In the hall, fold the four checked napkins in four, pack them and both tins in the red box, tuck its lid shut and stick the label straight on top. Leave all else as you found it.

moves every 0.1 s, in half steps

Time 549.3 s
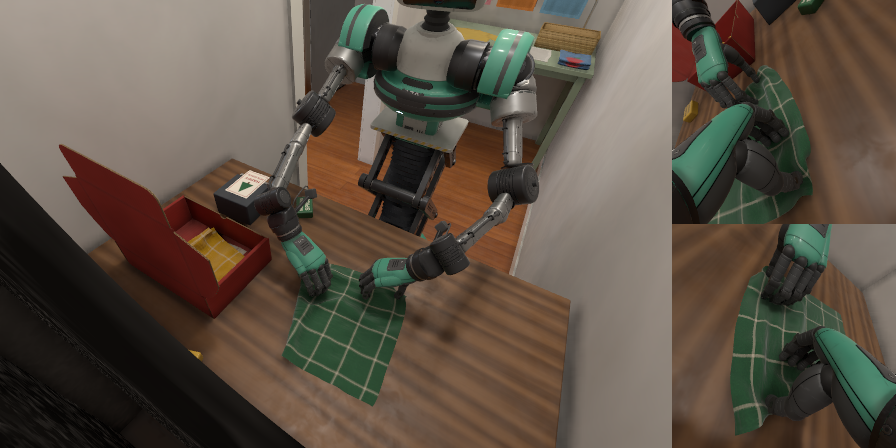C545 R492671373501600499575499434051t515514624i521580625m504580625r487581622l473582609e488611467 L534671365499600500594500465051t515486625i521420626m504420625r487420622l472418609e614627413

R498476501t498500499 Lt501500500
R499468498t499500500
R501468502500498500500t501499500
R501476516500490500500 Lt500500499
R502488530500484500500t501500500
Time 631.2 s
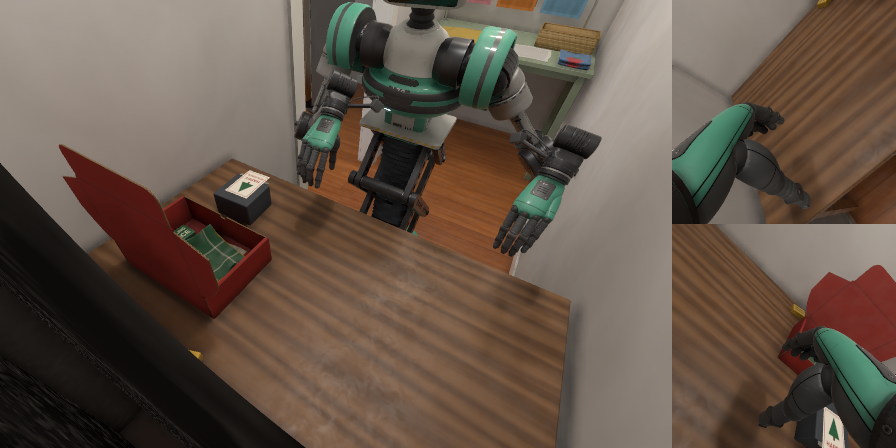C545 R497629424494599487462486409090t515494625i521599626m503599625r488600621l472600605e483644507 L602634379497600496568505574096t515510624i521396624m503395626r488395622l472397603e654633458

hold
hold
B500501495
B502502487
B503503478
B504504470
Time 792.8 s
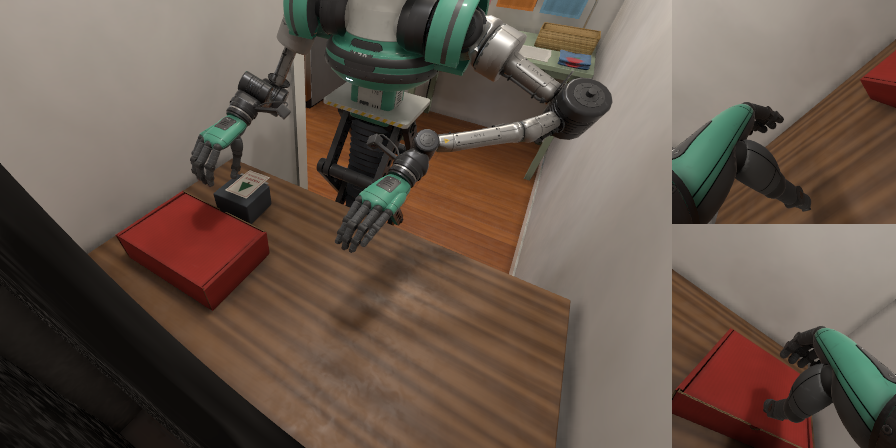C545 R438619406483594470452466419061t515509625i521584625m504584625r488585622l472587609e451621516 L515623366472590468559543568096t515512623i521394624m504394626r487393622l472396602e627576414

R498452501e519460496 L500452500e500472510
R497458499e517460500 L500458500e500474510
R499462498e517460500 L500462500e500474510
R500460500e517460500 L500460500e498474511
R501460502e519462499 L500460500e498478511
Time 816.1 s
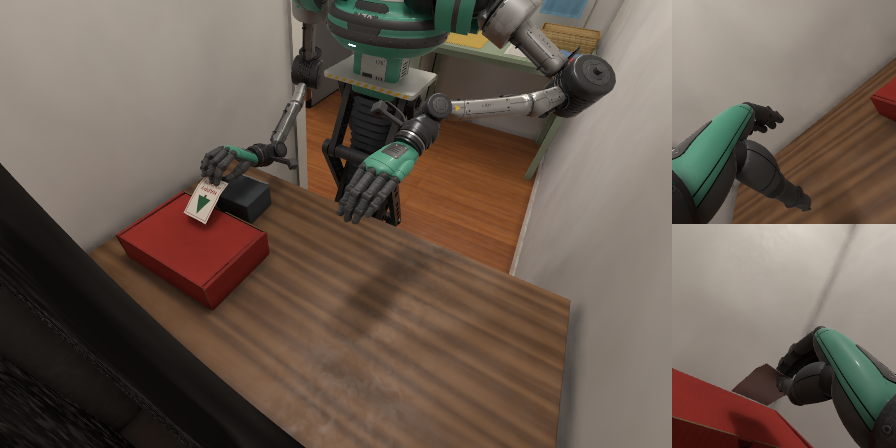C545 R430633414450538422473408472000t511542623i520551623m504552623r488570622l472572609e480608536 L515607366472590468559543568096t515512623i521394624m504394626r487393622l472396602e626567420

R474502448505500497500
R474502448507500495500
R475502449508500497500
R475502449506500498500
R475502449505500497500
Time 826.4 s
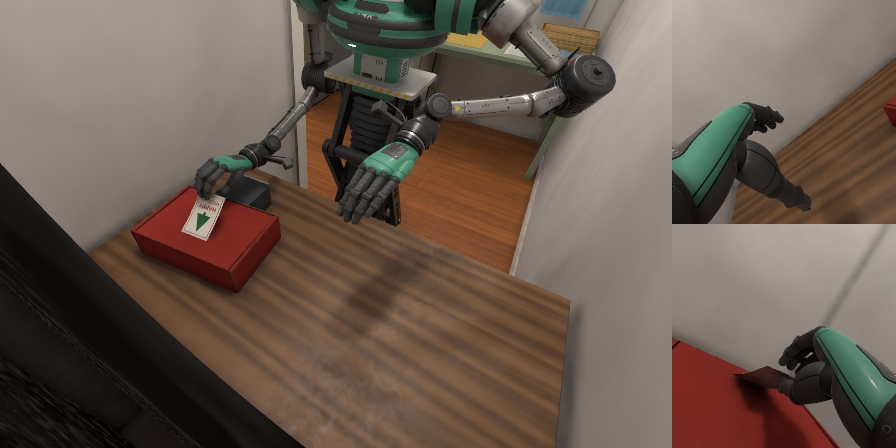C545 R429639408457561433461421453015t511542623i519571624m503573624r488570622l472572609e490609528 L515607366472590468559543568096t515512623i521394624m504394626r487393622l472396602e626567420

hold
hold
hold
hold
hold
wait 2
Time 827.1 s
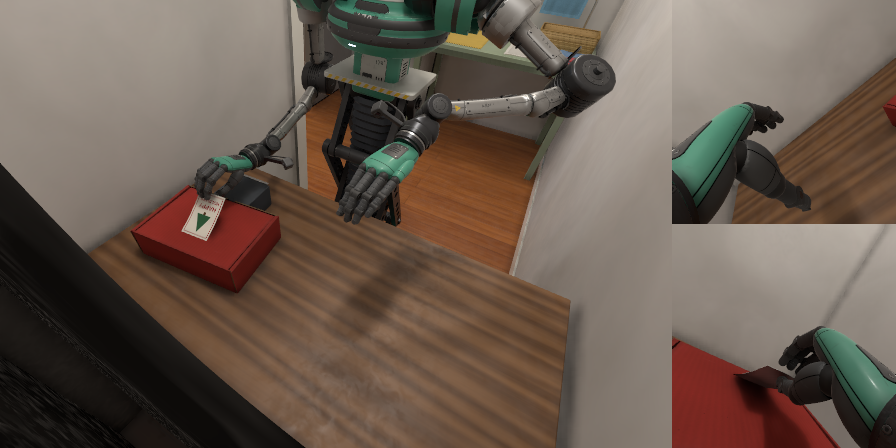C545 R429639408457561433461421453015t511542623i519571624m503573624r488570622l472572609e490609528 L515607366472590468559543568096t515512623i521394624m504394626r487393622l472396602e626567420

hold
hold
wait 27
R501506502
R502514503
R502518506
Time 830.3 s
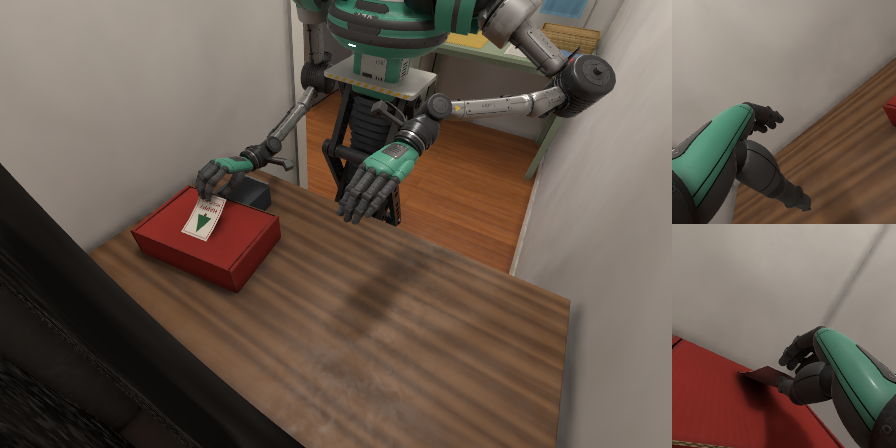C545 R429641409457561433461421453015t511542623i519571624m503573624r488570622l472572609e489609528 L515607366472590468559543568096t515512623i521394624m504394626r487393622l472396602e626567420

R502518506501500502500
R502518506
R501516504
R501518504
R501516504
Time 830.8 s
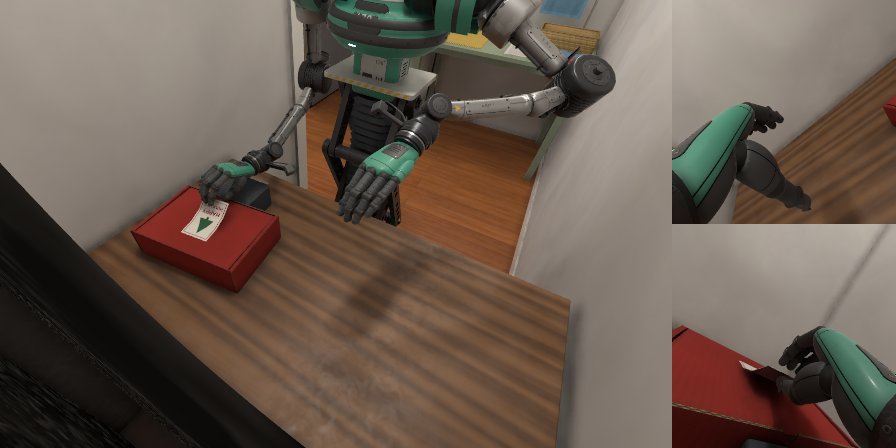C545 R429646410457561433462421452015t511542623i519571624m503573624r488570622l472572609e486609529 L515607366472590468559543568096t515512623i521394624m504394626r487393622l472396602e626567420

hold
R500502500
hold
hold
hold
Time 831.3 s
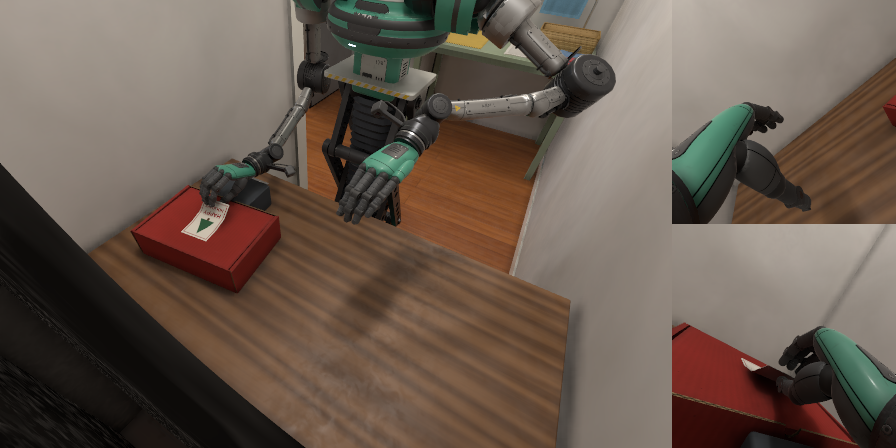C545 R429647410457561433462421452015t511542623i519571624m503573624r488570622l472572609e486609529 L515607366472590468559543568096t515512623i521394624m504394626r487393622l472396602e626567420

R500498500 L500502500
Re499508503 L500508500e497526509
R500498500e508518504 L500518500e495552521
Re517528503 L501526502e493568525
Re521530502 L500526500500498500500e491570523
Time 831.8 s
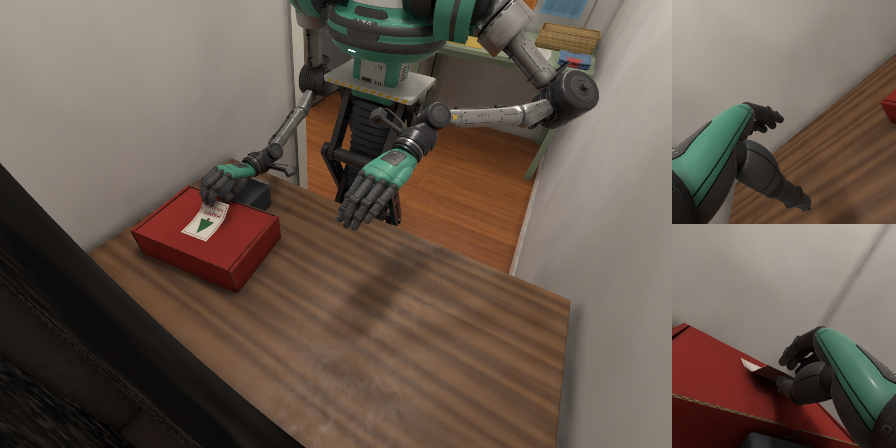C545 R429647410457561433462421452015t511542623i519571624m503573624r488570622l472572609e487612530 L515611366472591468559542568096t515512623i521394624m504394626r487393622l472396602e625576424

R500500500e520528501 L500524500e489566522
Re514520500 L500518500e488558525
Le488544525
hold
hold
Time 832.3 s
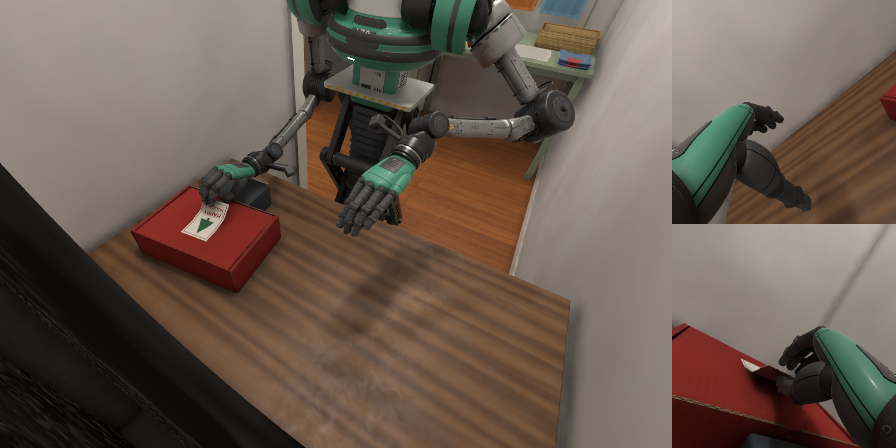C545 R429647410457561433462421452015t511542623i519571624m503573624r488570622l472572609e490617530 L515614366472591468559543569096t515512623i521394624m504394626r487393622l472396602e623589429

hold
hold
hold
hold
hold
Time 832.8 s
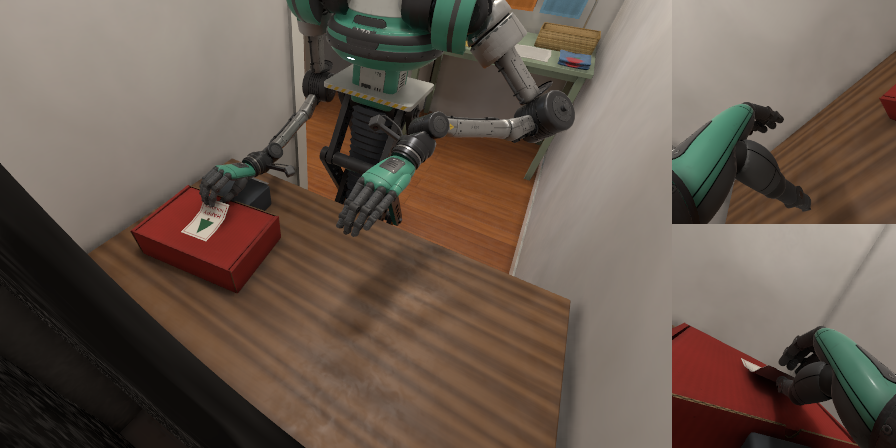C545 R429647410457561433462421452015t511542623i519571624m503573624r488570622l472572609e490616530 L515614366472591468559542569096t515512623i521394624m504394626r487393622l472396602e623589429

hold
hold
L499502498
L497510492503500498500e488512501
L491524487507500495500e477520499
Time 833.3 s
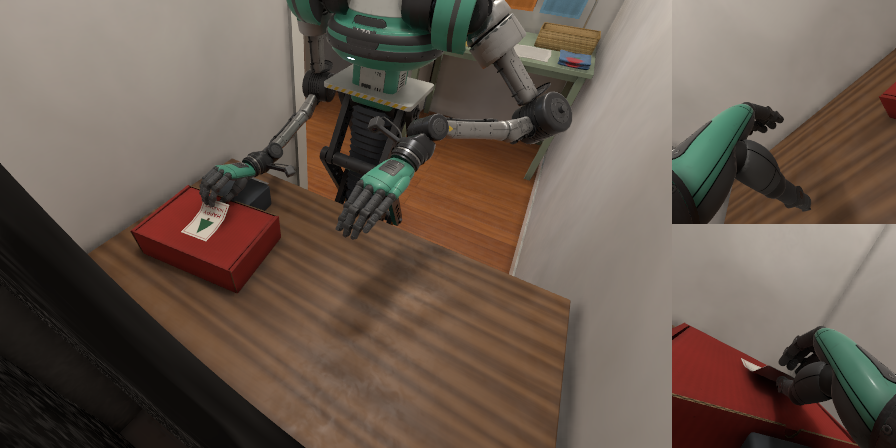C545 R429647410457561433462421452015t511542623i519571624m503573624r488570622l472572609e490616530 L515616365473591469559541569096t515512623i521394624m504394626r487393622l472396602e622590429

L481538479508502494500e464526493
L468552478512504492500e450532488
L450562481516508491500e434538485
L432568489519512489500e416538480
L410566499519520489500e401532476
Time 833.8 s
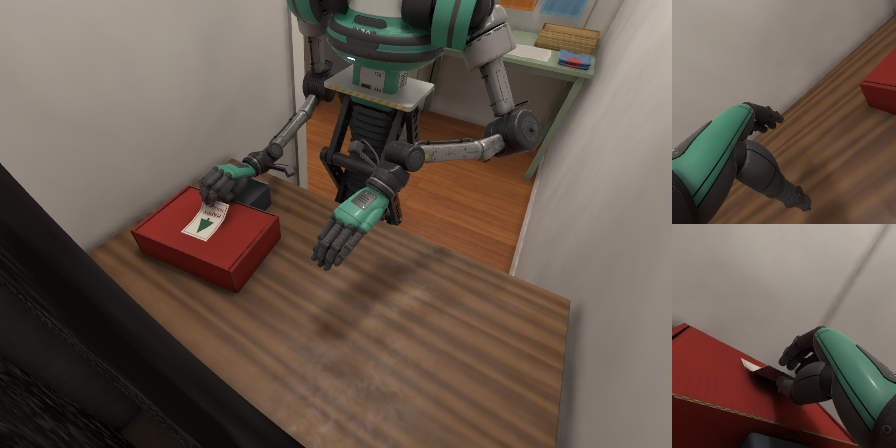C545 R429647410457561433462421452015t511542623i519571624m503573624r488570622l472572609e490617530 L502631362479597484567526569096t515512623i521394624m504394626r487393622l472396602e607598426

L389560515518528488500e389524472
L372550529516536489500e380512471
L361536545514542488500e373500471
L356518555509546489500
L360504562505548489500
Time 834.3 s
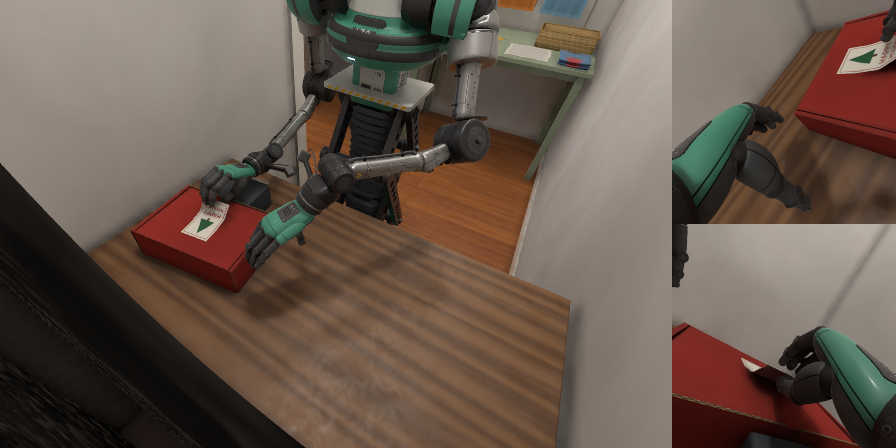C545 R429647410457561433462421452015t511542623i519571624m503573624r488570622l472572609e490616530 L468641373489599503590509542096t515512623i521394624m504394626r487393622l472396602e575600418

L372492564500548490500
L389484564496546491500
L407478559494540492500e411454493
L427478550494534492500e426454495
L447478536494528495500e443462498
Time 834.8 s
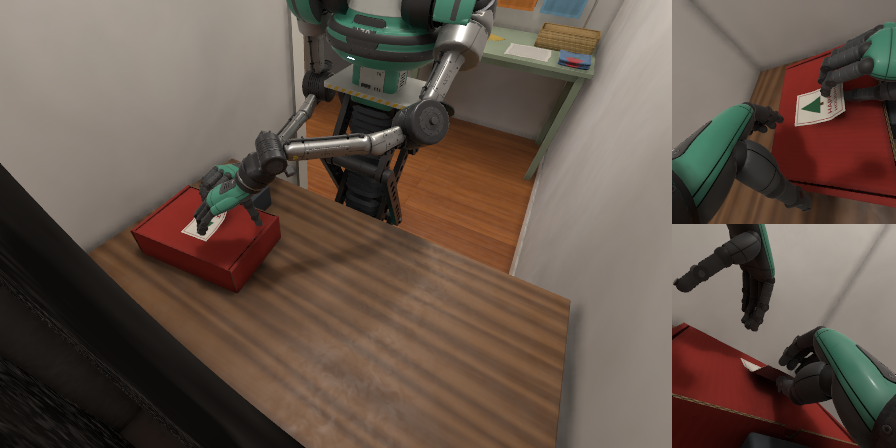C545 R429647410457561433462421452015t511542623i519571624m503573624r488570622l472572609e490616530 L443637387499600502600501506096t515512623i521394624m504394626r487393622l472396602e548589415

L464484525495520496500e462476502
L480490514497510499500e480486502
L492496506500504500500
hold
hold
